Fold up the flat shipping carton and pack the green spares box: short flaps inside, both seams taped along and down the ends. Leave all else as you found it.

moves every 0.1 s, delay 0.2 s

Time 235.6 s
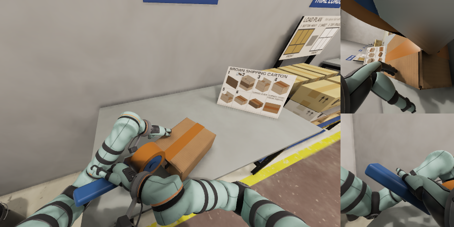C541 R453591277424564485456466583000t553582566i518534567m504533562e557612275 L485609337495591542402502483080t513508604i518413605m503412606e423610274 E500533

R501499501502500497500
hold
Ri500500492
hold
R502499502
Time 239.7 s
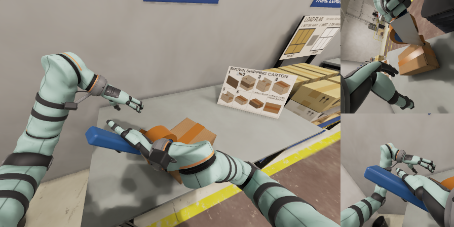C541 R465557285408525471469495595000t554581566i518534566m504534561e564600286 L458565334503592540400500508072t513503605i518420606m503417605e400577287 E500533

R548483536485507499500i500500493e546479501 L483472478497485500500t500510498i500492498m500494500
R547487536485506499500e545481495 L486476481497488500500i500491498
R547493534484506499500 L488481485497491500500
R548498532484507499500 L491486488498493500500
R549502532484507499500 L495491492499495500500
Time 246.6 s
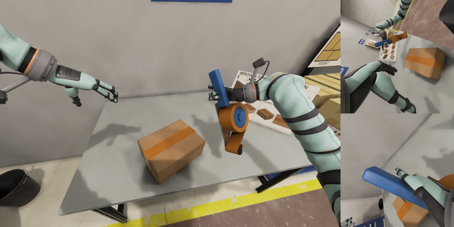C541 R531553336401505489495569572000t555581566i518533566m504534560e612579275 L445548319491594533403500474080t513510603i518411604m504411606e382556276 E500533

B504431547
B504431547
B505431547
R499498499 B505433546
B504436544
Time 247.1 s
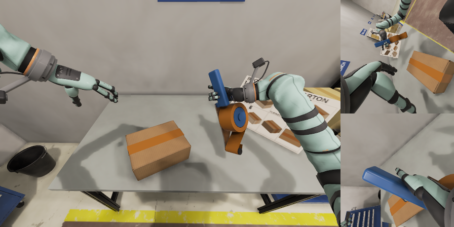C541 R531553336401505489495569572000t555581566i518533566m504534560e611579275 L444547319491594533403499474080t513510603i518411604m504411606e381556276 E500533

B503439542
B503443539
B503448535
B502453532
B502459528
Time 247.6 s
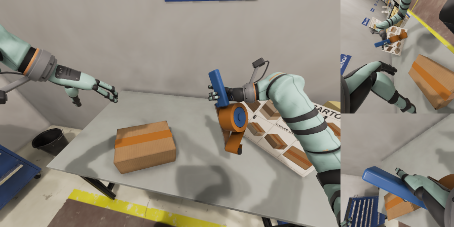C541 R531553336401505489495569572000t555581566i518533566m504534560e611579275 L444547319491594533403499474080t513510603i518411604m504411606e380556276 E500533

B501466523
B501473519
B501480514
L497499498 B500487509
hold
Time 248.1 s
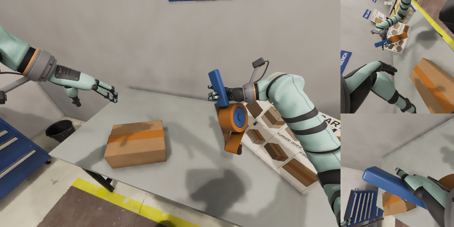C541 R531553336401505489495569572000t555581566i518533566m504534560e610579275 L444547319490594533403499474080t513510603i518411604m504411606e380556276 E500533

hold
hold
hold
hold
hold
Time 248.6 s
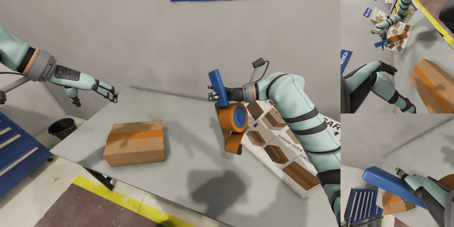C541 R531553336401505489495569572000t555581566i518533566m504534561e612579275 L444547319491594533403500474080t513510603i518411604m504411606e381556276 E500533

hold
hold
hold
hold
hold
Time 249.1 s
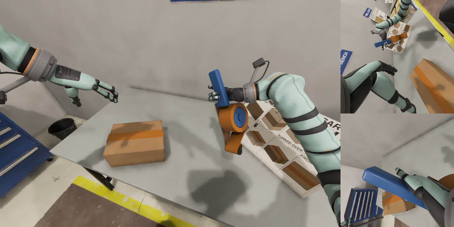C541 R531553336401505489495569572000t555581566i518533566m504534560e611579274 L444547319491594533403499474080t513510603i518411604m504411606e381555276 E500533

hold
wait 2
R500513481495491490500
R500529463491482482500
R501535457490478480500
R500536456490478479500e505488500
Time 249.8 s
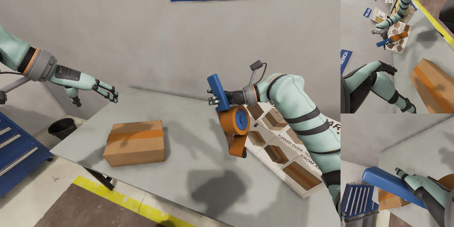C541 R531558330403513479495573569000t555581566i518533566m504534560e613577274 L445547319491594533403499474080t513510603i518411604m504411606e381555276 E500533

R500538459490479480500e502491502
R500540463490480481500i500500493
R499543467491482482500
R498546469493483483500
R497548473494485485500e490513506
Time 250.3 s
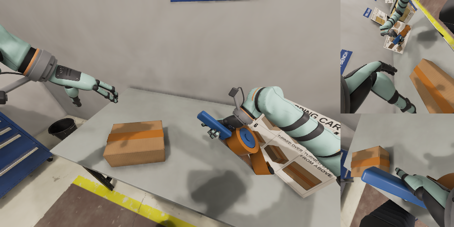C541 R532581307426534442498585552000t556580566i518533566m504534561e616573272 L444547319491594533403499474080t513510603i518411604m504411606e381556276 E500533

R497550475494486486500e488519505
R497551476495487487500
R497549477496488487500
R499545482497491489500
R500540488498494492500e489523497
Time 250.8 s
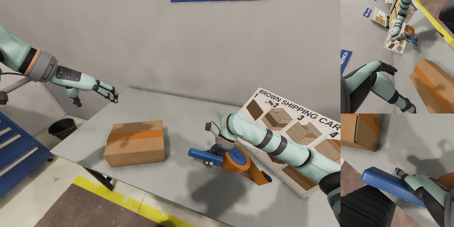C541 R531610293454539420506591541000t556580566i518533566m504534561e611580274 L445548319491594533403499474080t513510603i518411604m504411606e381556276 E500533

R500535493e490524493
R499529496e493519493
R500520498i501500492e495513494
R501513498e497508496
R500506499e499504498
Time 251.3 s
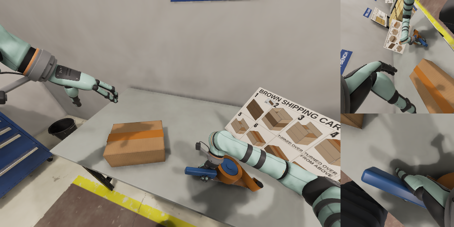C541 R531631288463539415510592538000t555581566i518533565m504534560e606592271 L445547319491594533403499474080t513510603i518411604m504411606e381555276 E500533

Re499503499
R499503499
hold
hold
hold
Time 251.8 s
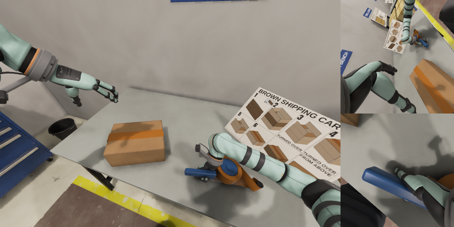C541 R532633289463542417511590541000t558578567i518532565m504534560e605594271 L444547320491594533403499474080t513510603i518411604m504411606e381556277 E500533

hold
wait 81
R502494497498499501500i500501493m500502495
R505487496499499501500i500504497m500505500
R504488499505499500500i501514507m500513515
R502494501513500499500t499500501i501519512m501518520
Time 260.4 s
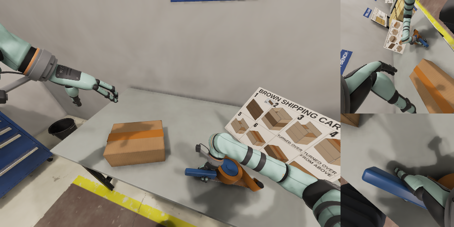C541 R532632288463542417511590542000t557579567i518532565m504534560e606593270 L445547320491594533403499474080t513510603i518411604m504411606e381556277 E500533

R501497501516500499500i501518510m500518518
R501498502517500500500t500499501i501509501m499509506
R500499503517500500500i500512505m501515510
R500500504516500499500i500516507m501521512e501509488
R501500505515500499500i500518507m501524512
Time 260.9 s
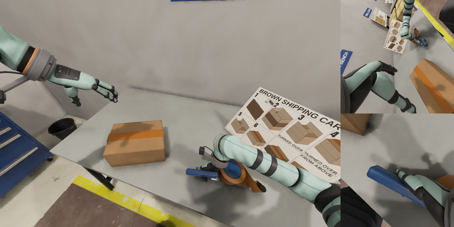C541 R533630289464560428511579560000t554581567i519551577m504553581e610592266 L445547319491594533403500474080t513510603i518411604m504411606e381555276 E500533

R501500504515501499500i500519505m501519506
R500501504516500499500i501513503m500501501
R500502504516500499500i501511503m499498500
R500501505514500500500i501505502m499494500
R500500506512500500500i501502501m499496500
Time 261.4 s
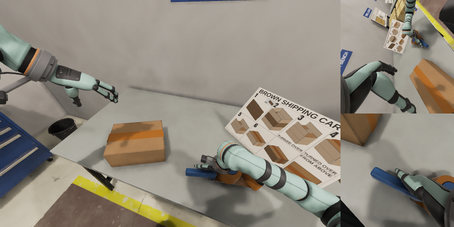C541 R533632292465578449512558580000t554580567i519574587m505578594e611597260 L445547319491594533403500474080t513510603i518411604m504411606e381556276 E500533

R501501507511500499500t499500499i501496501e497511489
R501501507511500499500i500492500
R501501509509500500500i499490499m500498499
R500500512507500500500t501500500i499490498
R501499513506501500500i499492498m500499499
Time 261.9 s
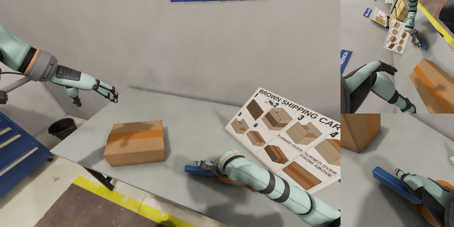C541 R534634297466588468513538592000t553580567i520576589m504571594e610602254 L445547319491594533403500474080t513510603i518411604m504411606e381556276 E500533

R501496512505501500500i500497499m500499499
R501484510504500500500
R501471510i500501501m500501500
R501462509501498499500i500501501
R502456508502495498500 L501502498
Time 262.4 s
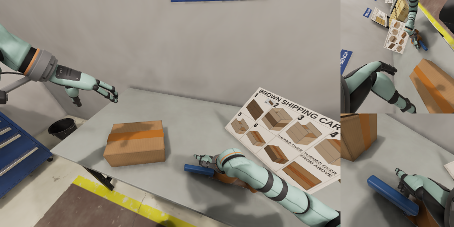C541 R534632304465591478513528595000t555580567i519566587m504570593e609602255 L445547319491594533403499474080t513510603i518411604m504411606e381556276 E500533

R504451506504490497500e507471524 L505517494499502500500
R506447504506486496500e508468521 L510533489498505500500
R506444503507484495500e509464520 L513540486499506500500
R506442503508482495500e507461518 L514542485498505500500
R508443502509481495500e506464513 L514542486498505499500
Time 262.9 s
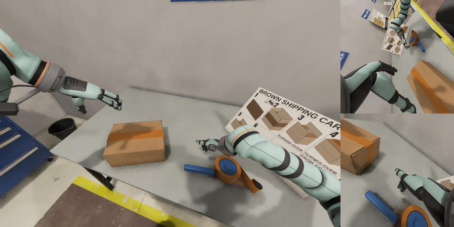C541 R536607309473594480501521598000t554580567i519567588m504571593e612587268 L447556317492594532402499478080t513510603i518411604m504411606e381562275 E500533

R509446501509480494500e506469509 L513541486498506499500
R510451502509478493500e503475507 L513541486498506500500
R511455503510477493500e501482505 L512541486498505500500
R511460503511476493500e499489505 L512540487498505500500
R510465503511474493500e497495506 L512539489498505500500
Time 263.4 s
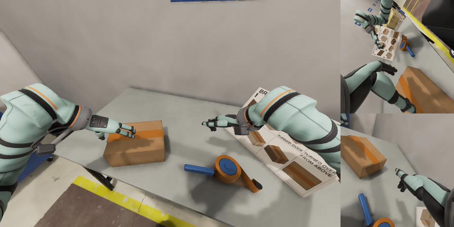C541 R542578311490599490466506594000t554580567i519567588m504571593e616568275 L455580310496595530401499488080t513510603i518411604m504411606e385584270 E500533

R510470503512473492500e496499506 L510537493499504500500
R511473503513473492500e495501506 L507536497499502500500
R511474503513472492500e494502507 L504536499499501500500
R511474503513472491500e493500508 L501536502
R512474504513472491500e492497509 L499535504
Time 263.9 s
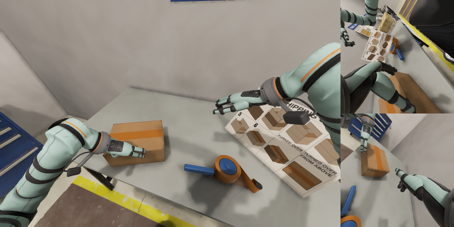C541 R549559314504599512425495565000t554580567i519567588m504571593e615564277 L460602306499596527400500496080t513510603i518411604m504411606e393603259 E500533

R511476504512474492500e493496508 L498531504
R506485502507484495500e495497506 L499518502
L500505500
R500499499501500499500
hold
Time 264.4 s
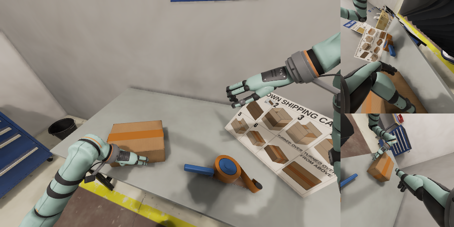C541 R555547318506593535403497523000t554580567i519567588m504571593e611563281 L460620308499596527400500496080t513510603i518411604m504411606e401615248 E500533

hold
hold
R501499499 L500498500
L500497500
L500498500
R500499498
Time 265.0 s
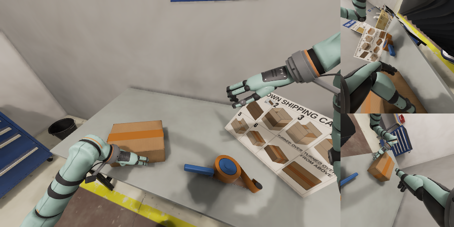C541 R555547318507593536403498523000t554580567i519567588m504571593e611563281 L460620308499596527400500496080t513510603i518411604m504411606e401615248 E500533

hold
hold
Rt500499501i500501501
Rt508488508i500504508m500501502
Rt508463524i499512515m500507507
Rt490437535i499519514m500512510
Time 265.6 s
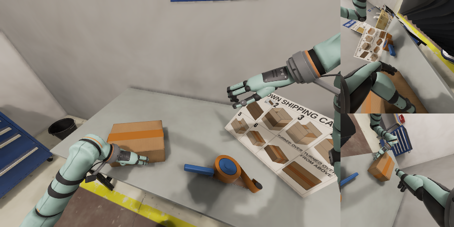C541 R555548318507593536403498523000t555580567i519568589m504571593e612563281 L460620308499596527400500496080t513510603i518411604m504411606e401615249 E500533

Rt456423529i499514508m500513508
Rt455442516i499506502m500512505
Rt465466503i499502500
Rt485485497
Rt493493498
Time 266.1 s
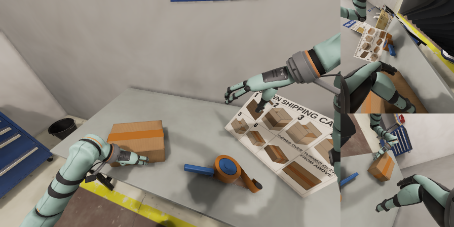C541 R555548318506593536403498523076t524499606i518587605m504588604e612563281 L460620308499596527400500496080t513510603i518411604m504411606e401615248 E500533

Rt496497499
hold
hold
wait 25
L497508504
L495516510500501500500
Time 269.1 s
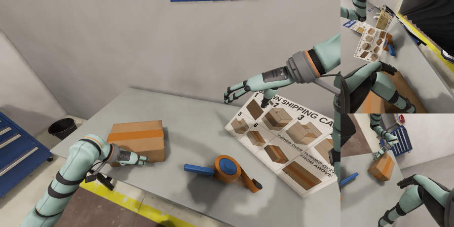C541 R555548318507593536403498523081t513490603i517589604m504590605e612563281 L460620308499596527400500496080t513510603i518411604m504411606e401615248 E500533

L495513512
L497507514e508503505
L499502518501501500500e509501511
L500500522502502500500e508498516
L500499527503503500500e509496520
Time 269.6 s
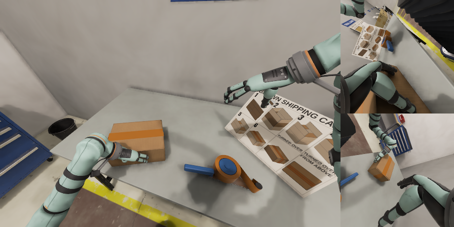C541 R555548318507593536403498523081t513490603i517589604m504590605e612563281 L459626315499596527400500498080t513510603i518411604m504411606e404616248 E500533

L500498531503504500500e511495524
L501498535503505500500t498500500e513493527
L501498538504505500500e514491528
L500498539504505500500e514489528
L500498537504505500500e515488527
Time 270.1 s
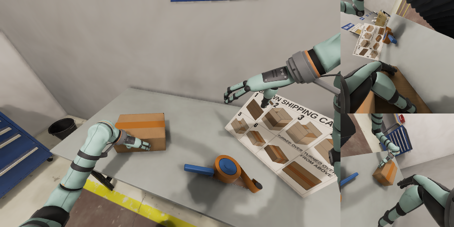C541 R555548318507593536403498523081t513490603i517589604m504590605e612563281 L459626333502595531400500505080t514511603i518411604m504411606e409614260 E500533

L500498537504504500500e516487527
L500498537504504500500e516485527
L500498537504505500500e516482528
L500497538504505500500e517478529
L499497536504504500500
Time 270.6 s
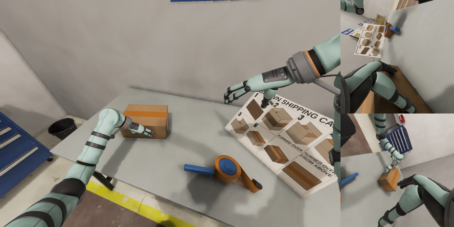C541 R555548318507593536403498523081t513490603i517589604m504590605e612563281 L459626354506593536401500515080t513511603i518411604m504411606e417606275 E500533

R503498500499502501500t500502501i500497501m500496501 L499498533504504500500
R520497505497512508500t500508501i500492501m500491500 L499498528503503500500
R538497510496522514500t499511501i500488501m500487500e514516480 L499496519502502500500t500499500
R546498511495527516500t499513500i500488500m500488500e513518479 L499483497501501501500t500499500
R546499512494528517500t499511500i500490500m500488500e511515480 L496469477499500501500t500501500
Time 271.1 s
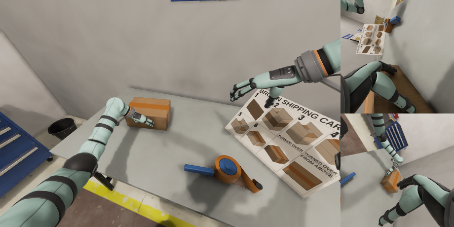C541 R561547319503595532407491535076t513494604i517583606m504584605e614564278 L460626373510591539403500523080t513511603i518411604m504411606e426593290 E500533

R545498512494528517500t500511500i500491500m500493500e509513482 L490464469497497501500t500501500
R544498513495528516500t501509500i500494500e506511485 L486464468497495501500
R544499514495528516500t500502500i501500500m500498500e505509488 L480464471497490500500
R546499514494528516500t500503500i500498500e504506490 L474463474497485499500
R546499514494528516500t501514498i500491499m500494499e504503492 L469462475498482499500
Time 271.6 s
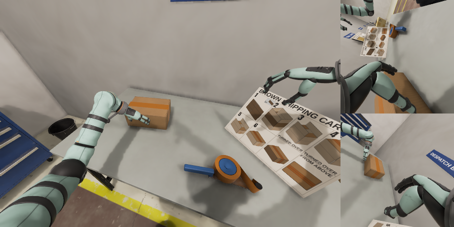C541 R586548327486596525444472578047t513511605i517569606m504571605e620572267 L455609361506592538402499518080t513511603i518411604m504411606e417595286 E500533

R545498512494528516500t500501500i500498500m500498500e504501492 L466460475498481500500
R544498510495528516500m500499500e503500494 L465460475498480500500
R544498510495529516500i500504500e503498496 L465460476498480499500
R544499511494529516500t500496500e503495498 L466462474498481499500
R545499512494528516500e502492501 L467464472498482500500
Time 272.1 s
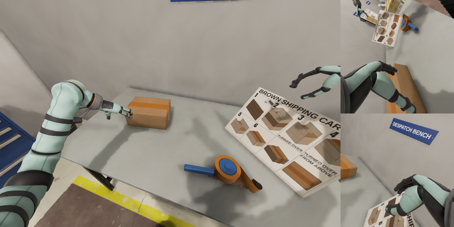C541 R610547334468591526501473596041t513514604i518567606m504568605e623573262 L437588348493593535402499482080t513511603i518411604m504411606e398591278 E500533

R546499513495528516500 L465467470499484500500
R545499513495529516500 L463470469499485500500
R544500511495529516500 L462473466499487500500e472479469
R544500510495529516500 L462476464499488499500e476482465
R543499512494528516500 L461480463499489500500e478484461
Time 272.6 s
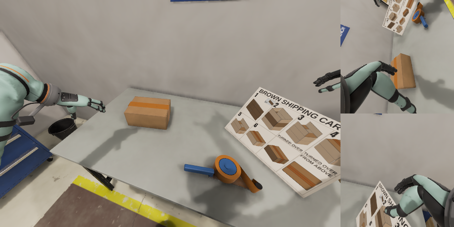C541 R634547341455582536556494583044t513511604i518568605m504568605e624568261 L417570332483594530412499452080t513511603i518411604m504411606e378578265 E500533

R540499512494527515500 L461481462499491500500e482487462
R529506509496523512500 L462482462499491500500e486489463
R515513506498517508500 L462482462499491501500e489490464
R500522503499509504500 L461483461498491501500e492492466
R489528500 L464485464498491501500
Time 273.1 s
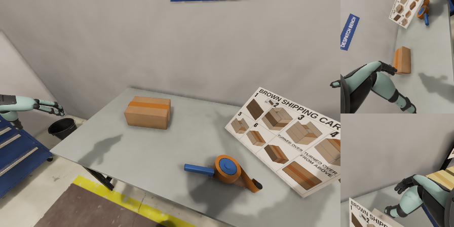C541 R654549348453573550585522548044t513511604i518568605m504568605e624557266 L396560311479594527423501437080t513511603i518411604m504411606e368571244 E500533

R490518499500501500500 L479490477
L493496492499498501500
L498499499
R499499500
hold
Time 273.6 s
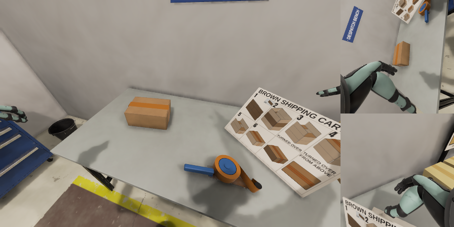C541 R652558350454572552587524543044t513511604i518568605m504568605e624565264 L384555300476594524429500429080t513511603i518411604m504411606e365569232 E500533

hold
hold
L500499498
R500498499 L500499498
L500499498
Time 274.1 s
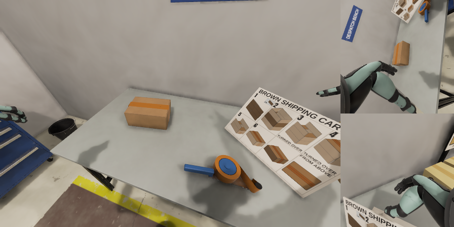C541 R651558349454572552587524543044t513511604i518568605m504568605e624565264 L384555300475594523429499429080t513511603i518411604m504411606e365569231 E500533

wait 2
E492500
R500498499 E470497
E445494
E431492
E440493
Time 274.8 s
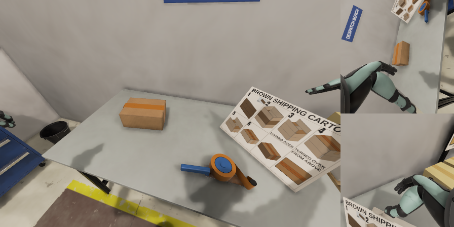C541 R643558360451572549584524549044t513511604i518568605m504568605e621565272 L379555291474594521434499424080t513511603i518411604m504411606e365569222 E496533

hold
hold
hold
hold
hold
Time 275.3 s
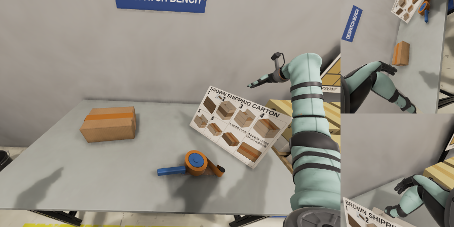C539 R607559390440572535569524568044t513511604i518568605m504568605e607566300 L367556260469594515454499411080t513511603i518411604m504411606e370570190 E482531

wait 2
R499508490
R497518482500501500500
R497521481
R496519483
R494517489
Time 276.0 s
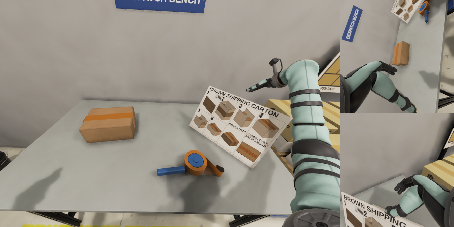C538 R606564386441572536570524567044t513511604i518568605m504568605e609571296 L367556260469594515455499411080t513511603i518411604m504411606e371570189 E482531

R492514494
R492513497e496513498
R493512497
R493512497
R494510497
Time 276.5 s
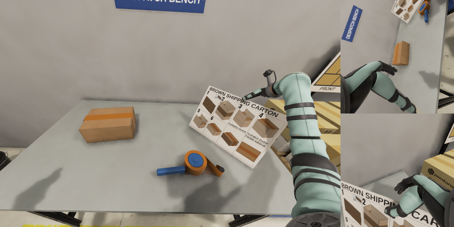C538 R602574382441572536570524567044t513511604i518568605m504568605e610580291 L367556260469594514455499411080t513511603i518411604m504411606e370570189 E482531

R496506497
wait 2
Rt500503500i500497500m500498500
Rt500506500i500495500m500495500
hold
Rt500505500i500495500m500495500
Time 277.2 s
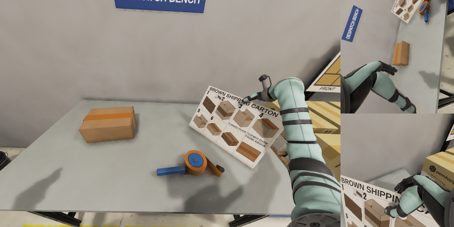C538 R600578381441572536570524567044t513511604i518567605m504568605e610584289 L367556260469594515455499411080t513511603i518411604m504411606e370570189 E482531

Rt500504500i500495500m500496500
Rt500504500i500495500m500496500
Rt500504500i500495500m500496500
Rt500504500i500495500m500496500
Rt500504500i500495500m500496500
